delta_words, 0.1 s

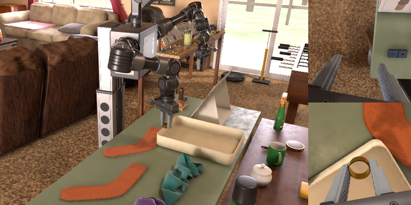R 81 687 1350, 0 100 -2, -66 1 75, 32. L 342 608 2076, 0 100 0, -62 0 -78, 60. Base. Camera 819, 1 39 92, 100 -3 0

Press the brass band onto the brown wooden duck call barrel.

R right 19 up 6 away 53 tipaway 1 ccw 7 close 32 L right 0 tipaway 0 B500500500
